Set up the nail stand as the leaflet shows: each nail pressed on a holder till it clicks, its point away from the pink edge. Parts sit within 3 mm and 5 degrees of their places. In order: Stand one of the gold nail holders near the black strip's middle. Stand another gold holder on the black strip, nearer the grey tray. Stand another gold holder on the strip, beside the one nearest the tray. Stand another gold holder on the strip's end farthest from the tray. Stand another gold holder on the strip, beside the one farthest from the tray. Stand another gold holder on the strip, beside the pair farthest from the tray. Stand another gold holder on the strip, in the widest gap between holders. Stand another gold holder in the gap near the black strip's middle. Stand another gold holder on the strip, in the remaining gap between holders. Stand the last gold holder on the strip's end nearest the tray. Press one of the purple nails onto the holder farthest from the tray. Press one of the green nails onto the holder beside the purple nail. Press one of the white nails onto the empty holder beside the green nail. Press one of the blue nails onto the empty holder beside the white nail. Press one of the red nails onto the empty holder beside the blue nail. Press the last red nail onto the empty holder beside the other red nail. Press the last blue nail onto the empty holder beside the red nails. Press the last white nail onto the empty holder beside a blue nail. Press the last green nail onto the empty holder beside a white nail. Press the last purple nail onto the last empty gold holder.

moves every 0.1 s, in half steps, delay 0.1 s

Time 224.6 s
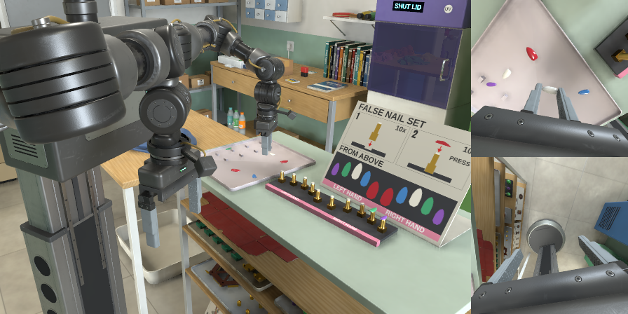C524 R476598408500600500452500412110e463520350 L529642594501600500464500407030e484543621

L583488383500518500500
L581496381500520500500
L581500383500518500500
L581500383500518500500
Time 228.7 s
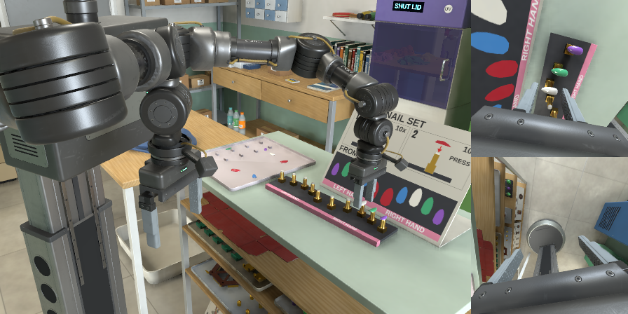C524 R476598408500600500452500412110e463520350 L589643506500600500424500435045e552549547

L489490507500494500500
L478482518500486500500e493482532
L454480542500478500500
L428482564500472500500
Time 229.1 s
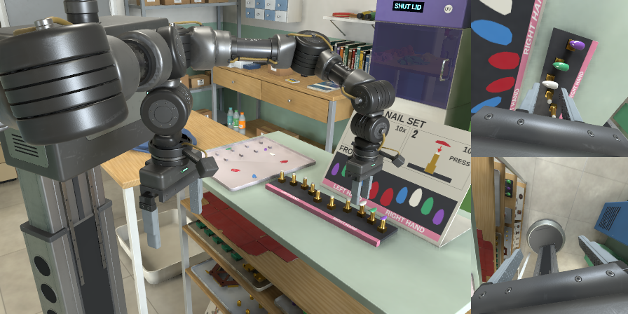C524 R477598408500600500452500412110e463520350 L587641509500600500428500431039e552547550

L408488584500470500500
L404492590498470500500
L399496593500468502500
L400498589500468502500
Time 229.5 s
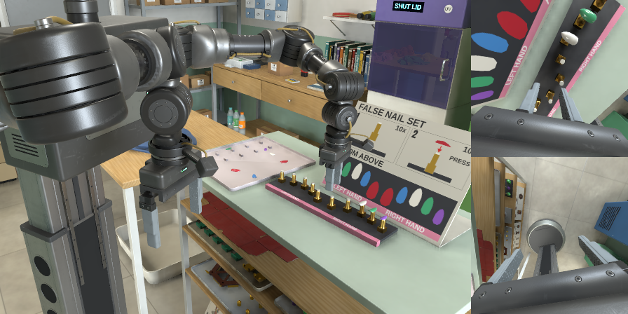C524 R476598408500600500452500412110e463520350 L569639525501600500444500417039e544546572

L398500589500470502500
L400500589500470500500
L397500593500468502500
L397500591500468502500
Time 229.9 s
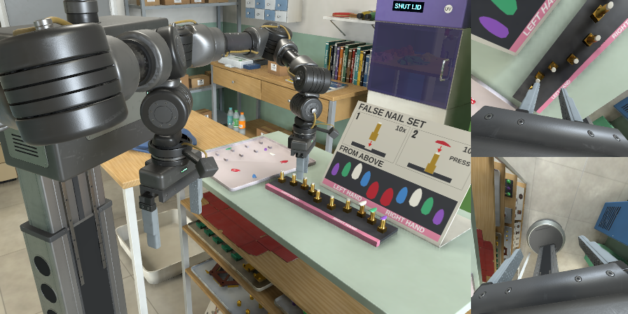C524 R477598408500600500452500412110e463520350 L549639544501600500463500407039e530546593

L400502587500470502500
L400506587500470500500
Re500500502 L404514584500470500500e388492566
L413520579500470502500
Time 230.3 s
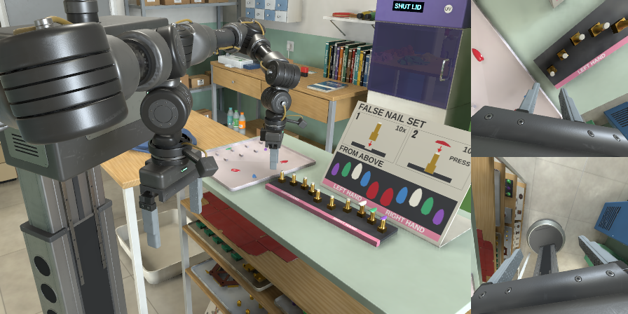C524 R477598408500600500452500412110e463520350 L529640562501600500484500401039e510544610

L432530562500472502500
L448536548500474500500
L472534526500480500500
L489524511500486500500
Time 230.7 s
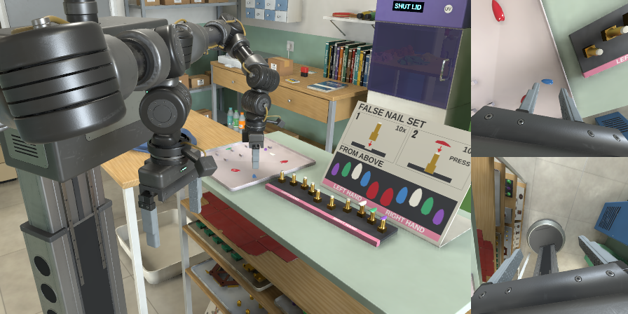C524 R476598408500600500452500412110e463520350 L516646574500600500503500400039e492542619

L498512504
hold
L500500500
hold
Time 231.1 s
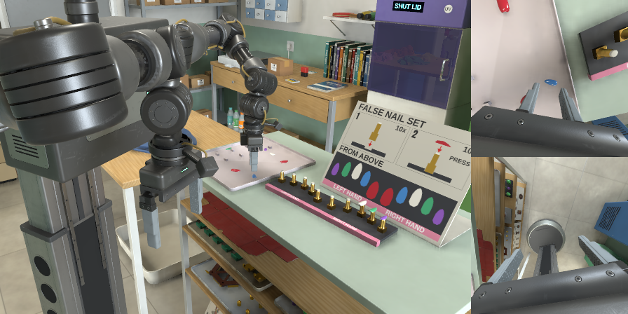C524 R477598408500600500452500412110e463520350 L515648575500600500508500400039e491542619

hold
hold
hold
L500498498
hold
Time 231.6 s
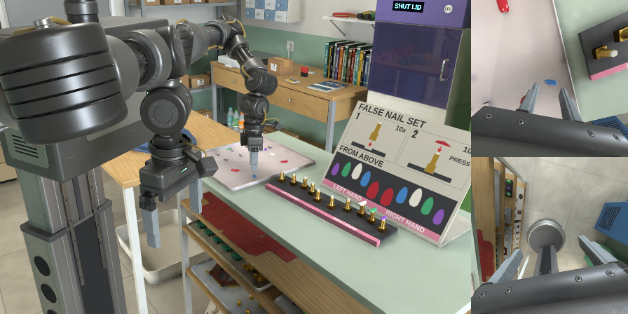C524 R477598408500600500452500412110e463520350 L515648575500600500508500400039e492542619

L500500498
hold
hold
hold
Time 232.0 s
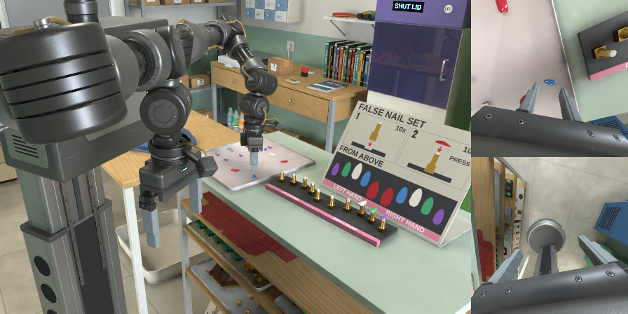C524 R476598408500600500452500412110e463520350 L515648575500600500507500400039e492542619

L502512500500498500500
L504524498
L504534498
L502532498
L500526500
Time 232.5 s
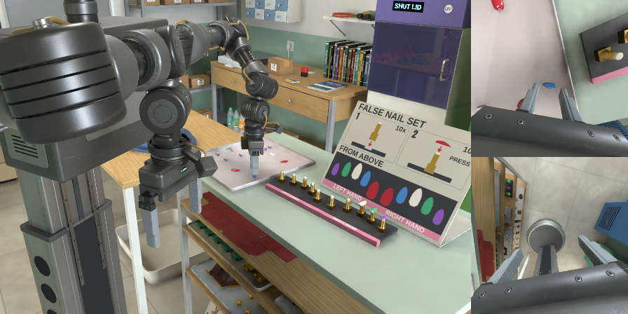C524 R476598408500600500452500412110e463520350 L516652574500600500508500400039e495543617

L500516500
hold
hold
hold
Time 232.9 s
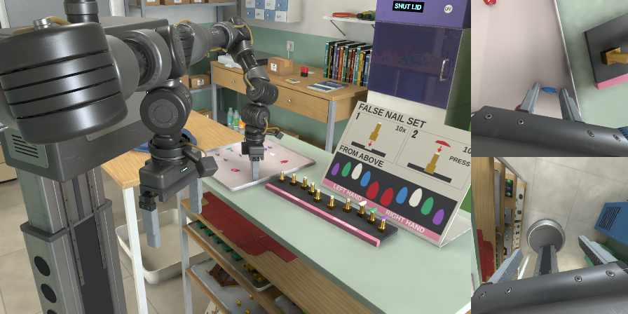C524 R476598408500600500452500412110e463520350 L516656574500600500508500400039e498544616

hold
hold
L498500500500498500484
hold
hold
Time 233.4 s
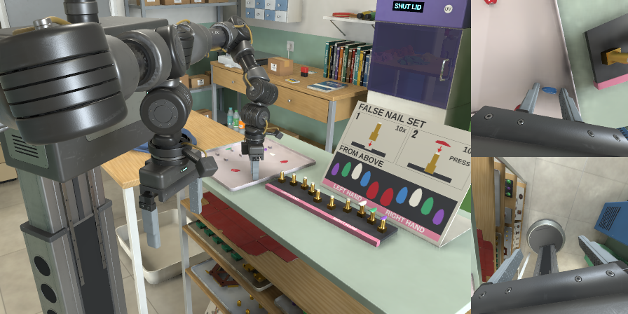C524 R476598408500600500452500412110e463520350 L516656575500600500509500400033e498544616

L502502498
hold
L502502500500500500494
L500502500
hold
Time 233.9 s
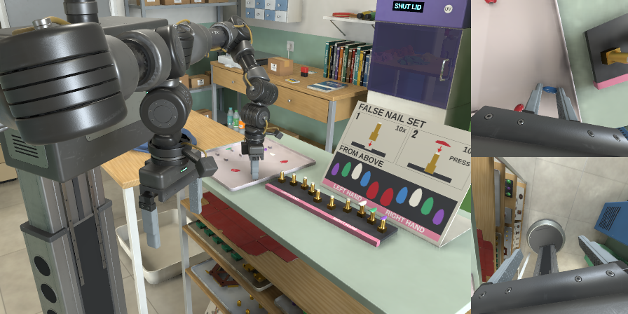C524 R476598408500600500452500412110e463520350 L516656574500600500509500400028e498544616

hold
L500484500
L504462496500502500500
L524438476500510500500
L548426454500518500500
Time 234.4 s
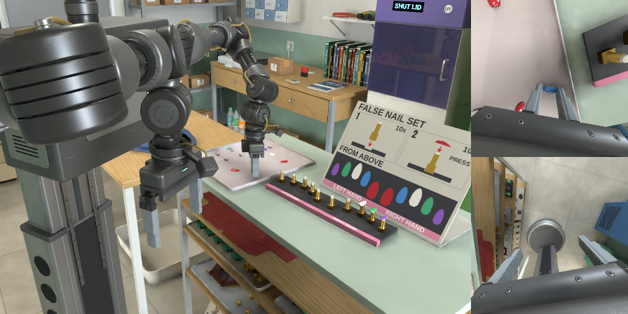C524 R477598408500600500452500412110e463520350 L516653574500600500509500400028e496543617

L574436430502530500500
L594458414502536500500
L605478401502542502500
L605488401500542502500
